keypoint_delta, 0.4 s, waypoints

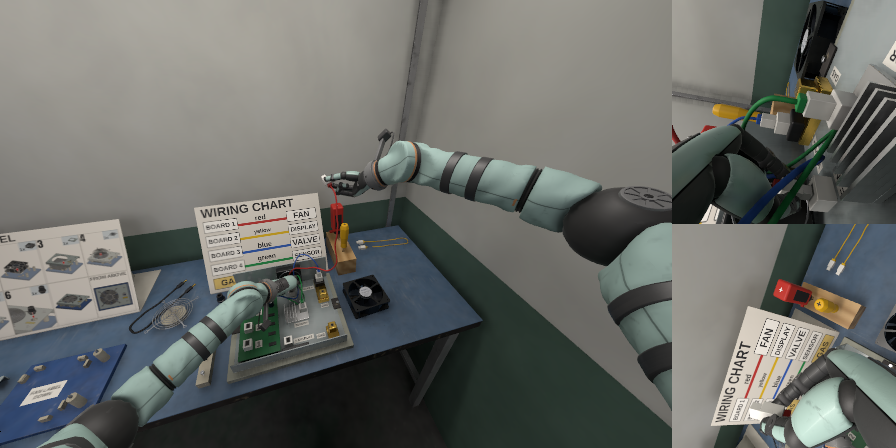R -18 232 522, -97 0 22, 10 90 42, 1, tips 13 28 104, 14 46 106, 6 38 53. L -148 587 492, -6 81 59, -82 30 -48, 0, tips 7 -31 103, 14 -47 105, 6 -38 52. Base. Camera 642, 0 57 82, 100 0 0

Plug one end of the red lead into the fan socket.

R500501501500504503499496499t504525489i505474486m500500500 L500504501500500499500500499t508476489i505525487m500500500 B500500500
